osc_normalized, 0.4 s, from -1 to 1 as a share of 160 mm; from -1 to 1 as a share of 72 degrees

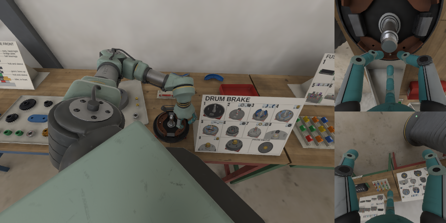R 362 -405 458, 0 0 -100, 0 100 0, 142, tips 0 -82 147, 71 41 147, -71 41 147. L 376 260 94, 9 -9 -99, 27 96 -6, 35, tips 0 26 147, 22 -13 147, -22 -13 147. Base. Head 48 54. Camera 74 54 676, 39 44 -81, 74 -67 0

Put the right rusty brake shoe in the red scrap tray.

[0.000, 0.000, 0.000, 0.000, 0.000, 0.000, -1.00, 0.000, 0.000, 0.000, 0.000, 0.000, 0.000, 0.000, 0.000, 0.000, 0.000, 0.001, -0.051, 0.000, 0.000, 0.000, 0.50, 0.000, 0.000, 0.000, 0.000, 0.000, 0.000, 0.000, 0.000, 0.000, 0.000, 0.000, 0.000, 0.000, 0.000]
